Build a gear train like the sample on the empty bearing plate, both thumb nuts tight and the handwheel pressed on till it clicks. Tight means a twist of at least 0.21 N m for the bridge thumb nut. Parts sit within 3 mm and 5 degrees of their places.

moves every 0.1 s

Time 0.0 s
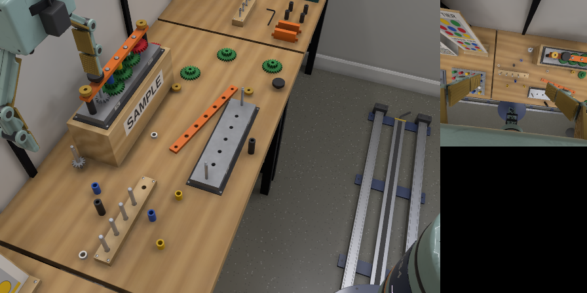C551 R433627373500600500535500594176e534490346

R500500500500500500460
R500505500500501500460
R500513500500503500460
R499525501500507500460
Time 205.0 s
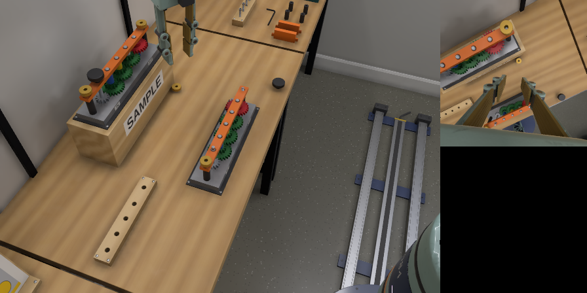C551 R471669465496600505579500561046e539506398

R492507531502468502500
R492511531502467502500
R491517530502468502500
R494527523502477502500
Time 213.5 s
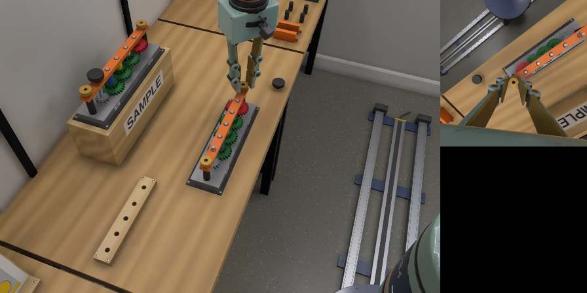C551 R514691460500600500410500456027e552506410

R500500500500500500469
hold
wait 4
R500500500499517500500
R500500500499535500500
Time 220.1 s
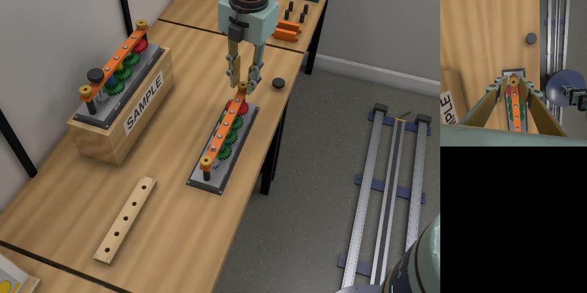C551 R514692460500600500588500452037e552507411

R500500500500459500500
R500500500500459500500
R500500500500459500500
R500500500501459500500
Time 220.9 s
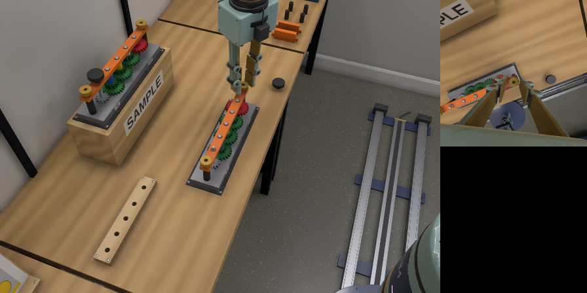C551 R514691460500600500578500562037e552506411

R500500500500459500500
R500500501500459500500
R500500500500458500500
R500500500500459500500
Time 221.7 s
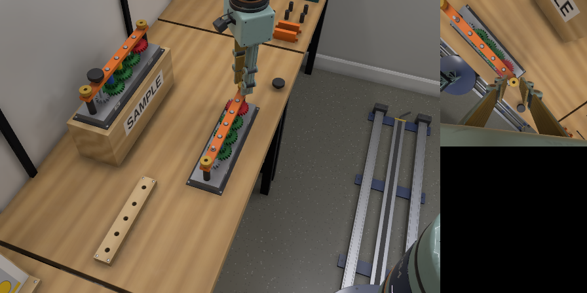C551 R514691460500600500459500591037e552506411

R500500500500459500500
R500500500500459500500
R500500500500458500500
R500500500500459500500
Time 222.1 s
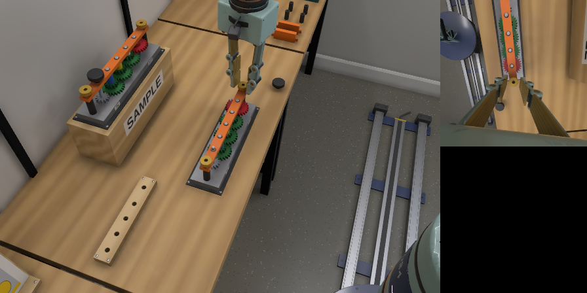C551 R514692460500600500413500550037e552507411

R500499500500459500500
R500500500501459500500
R500500500501458500500
R500500500500459500500
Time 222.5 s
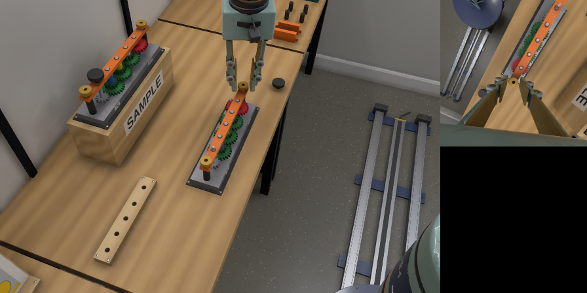C551 R514691460500600500401500490037e552506411

R500500500500462500500
R500500500500476500500
hold
hold
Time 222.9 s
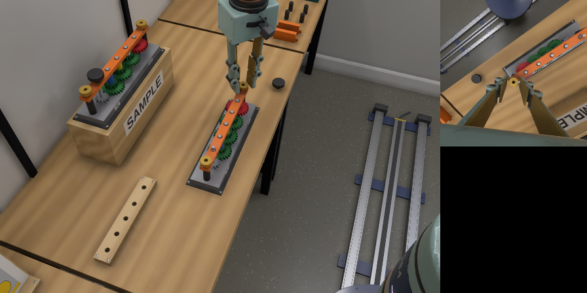C551 R514691460500600500411500454037e552506411

R500500500500501500463
hold
hold
hold
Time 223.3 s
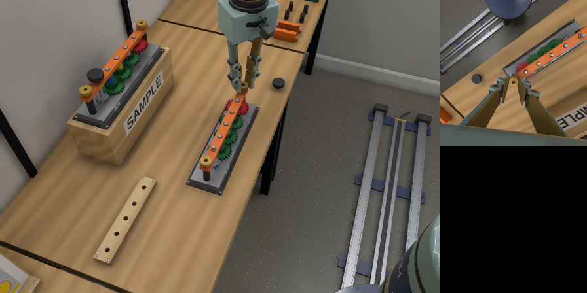C551 R514691460500600500411500455027e552506411

hold
hold
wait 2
R500501500500517500500
R500501500500534500500
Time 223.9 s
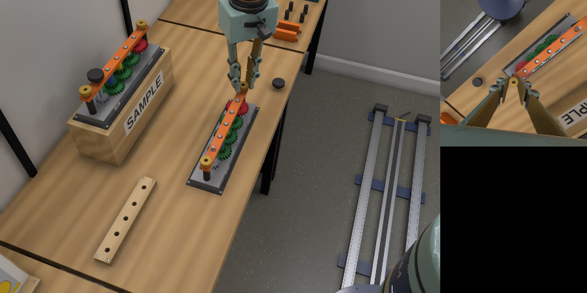C551 R514691460500600500404500470026e552506411

R500501500500541500500
R500501500500542500500
R500501500500542500500
R500501500499541500500
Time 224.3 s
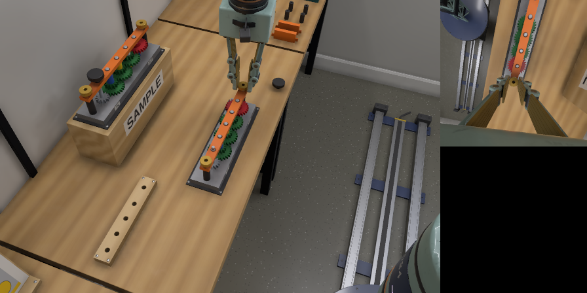C551 R514691460500600500405500532026e552506411

R500501500500541500500
R500500500500542500500
R500500500500541500500
R500501500499541501500
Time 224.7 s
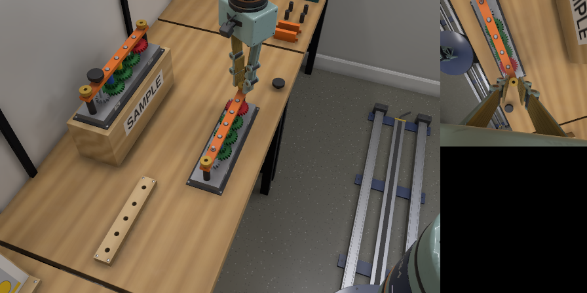C551 R514691460500600500435500576026e552506411

R500501500500542500500
R500501500500542499500
R500500500500541500500
R500500500500541501500
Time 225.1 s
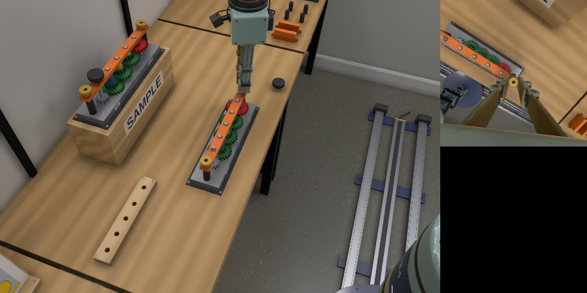C551 R514691460499600500501500600026e552506411

R500500500500541501500
R500500500500541499500
R500501500499541500500
R500501500500541500500
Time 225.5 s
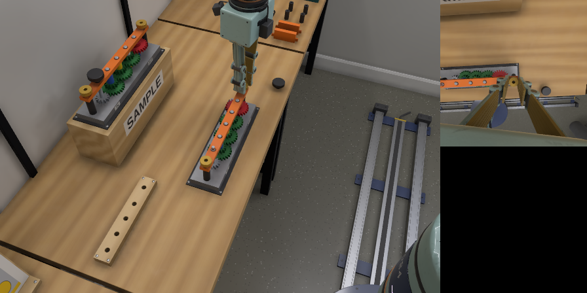C551 R514691460500600500559500581026e552506411

R500500500500541500500
R500500500500541500500
R500500500500541500500
R500500500500541500500
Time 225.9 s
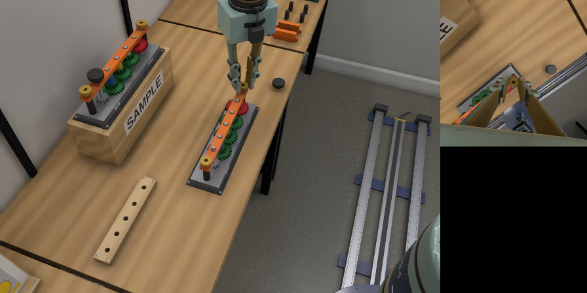C551 R514691460500600500595500531026e552506411

R500500500500542501500
R500500500500541500500
R500500500500541500500
R500500500500541501500
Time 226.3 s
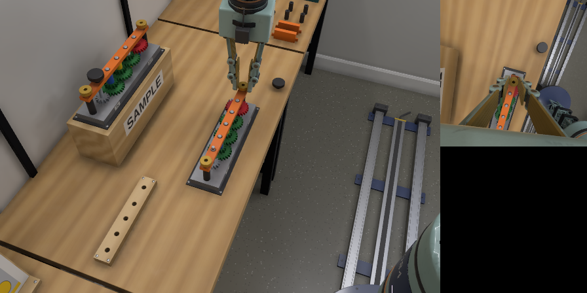C551 R514691460500600500597500477026e552506411

R500500500500541501500
R500500500500542500500
R500500500500542500500
R500500500500541501500
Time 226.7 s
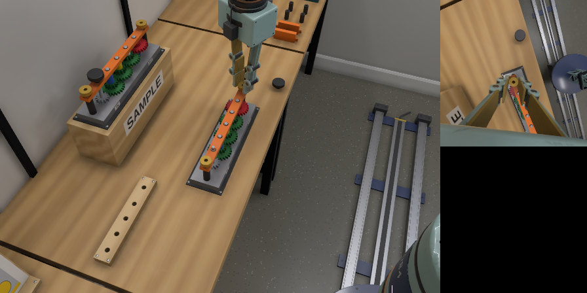C551 R514692460500600500560500420026e552507411

R500500500500541501500
R500500500500541500500
R500500500500541499500
R500500500500541500500
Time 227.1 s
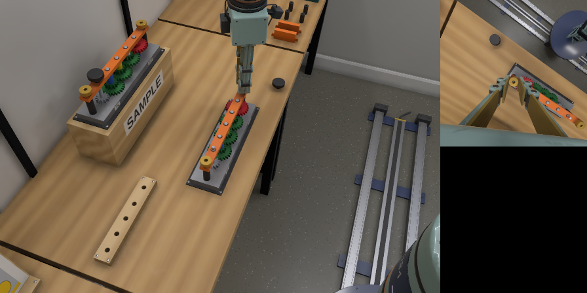C551 R514692460501600500510500400026e552507411

R500500500500542501500
R500500500500542501500
R500500500500541500500
R500500500500538500514
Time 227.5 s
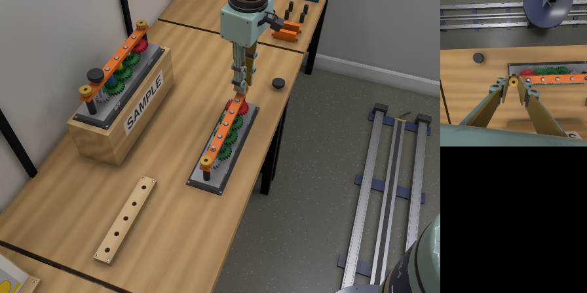C551 R514692460500600500443500418026e552507411

R500500500500524500511
hold
hold
hold
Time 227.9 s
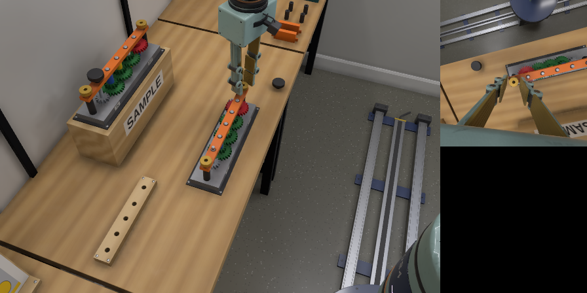C551 R514692460500600500432500426038e552507411

hold
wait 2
R500500500500483500500
R500500500500466500500
R500500500500459500500
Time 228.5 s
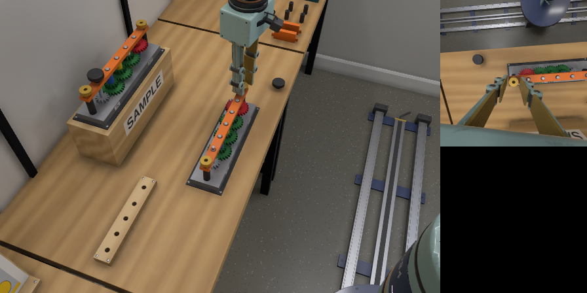C551 R514692460500600500452500412038e552507411

R500500500500458500500
R500500500500458500500
R500500500500458500500
R500500500500459500500
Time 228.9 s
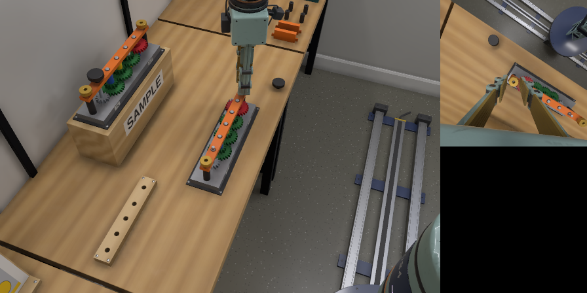C551 R514692460500600500514500401038e552506411

R500500500500459500500
R500500500500459500500
R500500500500459500500
R500500500500459500500
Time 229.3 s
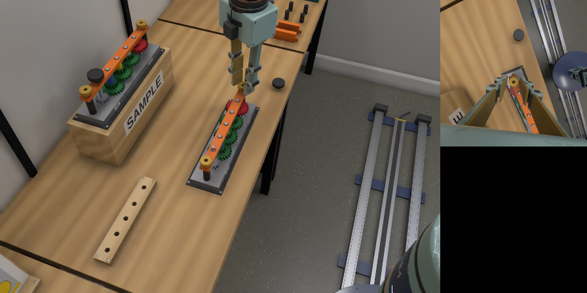C551 R514692460500600500569500427038e552506411

R500500500500459500500
R500500500500459500500
R500500500500459500500
R500500500500459499500
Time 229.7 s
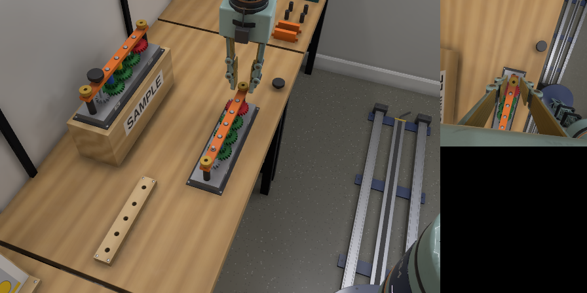C551 R514692460499600500598501481038e552506411

R500501500500458499500
R500501500500458500500
R501500500500459500500
R500499500500459500500
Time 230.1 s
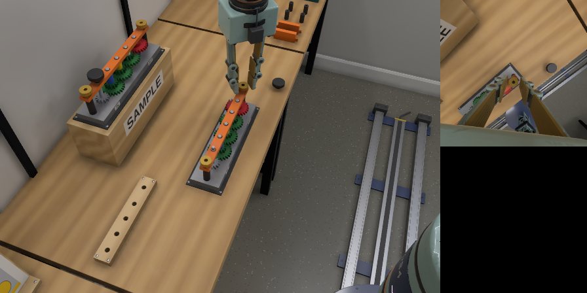C551 R514692460500600500591500542038e552507411

R500500500500459500500
R500500500500459500500
R500500500500459500500
R500500500500459500500
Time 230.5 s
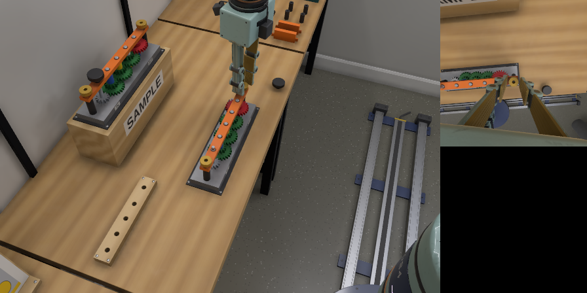C551 R514692460500600500549500587038e552507411

R500500500500459500500
R500500500500459500500
R500500500500459500500
R500500500500458500500
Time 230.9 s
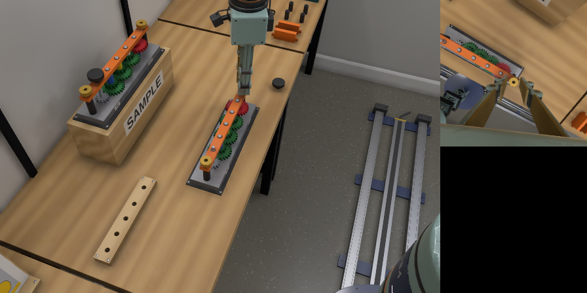C551 R514692460500600500497500600038e552507411

R500500500500458500500
R500500500500459500500
R500500500500459500500
R500500500500459500500
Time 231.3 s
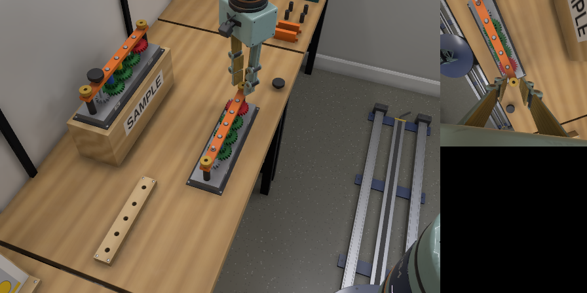C551 R514692460500600500433500574038e552507411

R500500500500459500500
R500500500500459500500
R500500500500459500500
R500500500500459500500
